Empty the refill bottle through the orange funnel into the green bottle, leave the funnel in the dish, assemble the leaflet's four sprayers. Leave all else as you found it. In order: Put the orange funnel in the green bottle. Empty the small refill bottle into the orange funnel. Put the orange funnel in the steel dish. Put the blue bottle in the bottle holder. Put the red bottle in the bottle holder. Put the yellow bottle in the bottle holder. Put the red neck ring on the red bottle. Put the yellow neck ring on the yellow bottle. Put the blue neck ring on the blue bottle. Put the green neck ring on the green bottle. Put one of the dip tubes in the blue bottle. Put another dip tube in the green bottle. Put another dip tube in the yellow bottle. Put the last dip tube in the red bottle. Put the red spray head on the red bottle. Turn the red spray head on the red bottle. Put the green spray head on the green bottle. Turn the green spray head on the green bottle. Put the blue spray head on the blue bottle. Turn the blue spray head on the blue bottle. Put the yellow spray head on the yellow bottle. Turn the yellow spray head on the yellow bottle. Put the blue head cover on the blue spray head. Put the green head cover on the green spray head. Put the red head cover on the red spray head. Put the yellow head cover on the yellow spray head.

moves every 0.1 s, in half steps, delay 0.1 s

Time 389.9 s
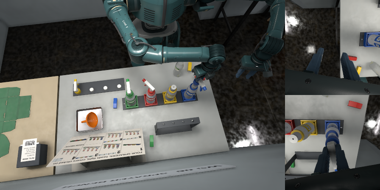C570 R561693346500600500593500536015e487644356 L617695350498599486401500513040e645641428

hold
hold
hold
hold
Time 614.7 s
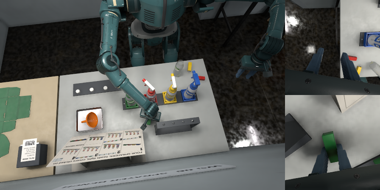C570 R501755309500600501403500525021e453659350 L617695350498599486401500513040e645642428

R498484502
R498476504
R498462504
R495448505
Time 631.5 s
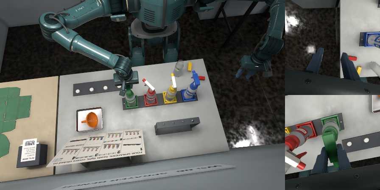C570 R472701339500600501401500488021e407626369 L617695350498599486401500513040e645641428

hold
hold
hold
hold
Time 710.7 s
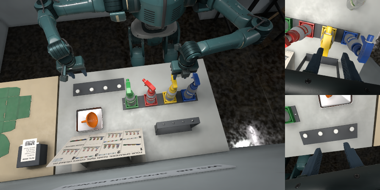C570 R411689350500600500402500479050e379649416 L538688347500600500599500511042e606638373

L585492529
L593496530500500500505
L593496530500500500504
L593498530e569502573
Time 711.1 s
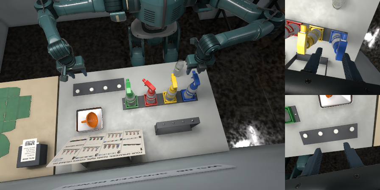C570 R412689350500600500402500479050e379649416 L555686353500600499599500511047e621638384

L593498530
L595498530
L595496532500500498503
L595496532
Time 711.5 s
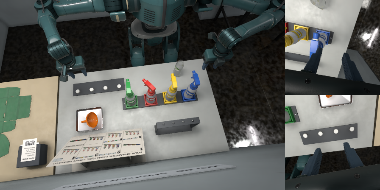C570 R412689350500600500402500479050e379649416 L575685359500600499599500511047e635640401

L593496530
L591498530
L587500529
L575500526
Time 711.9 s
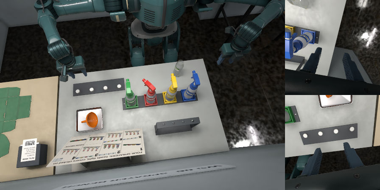C570 R412689350500600500402500479050e379649416 L595685366500600499599500511049e644642420

L560498522502500500504
L539498513
L523500507500500498497
L512500502
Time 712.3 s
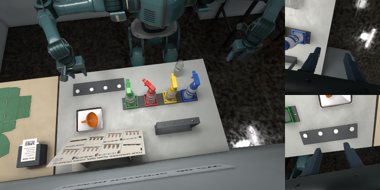C570 R412689350500600500402500479050e379649416 L606685370500600500599500511053e646644432

L504500501
hold
hold
hold
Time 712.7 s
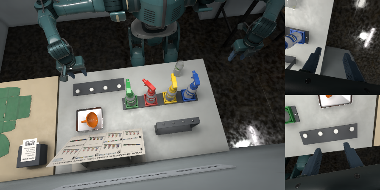C570 R412689350500600500402500479050e379649416 L607685370501600499599499511050e646644433

hold
hold
hold
hold
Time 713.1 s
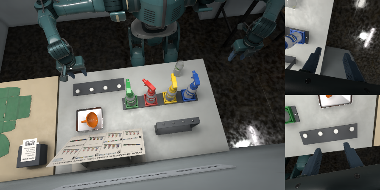C570 R412689350500600500402500479050e379649416 L607685370501600500599499511050e646644433

hold
hold
hold
hold
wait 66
done
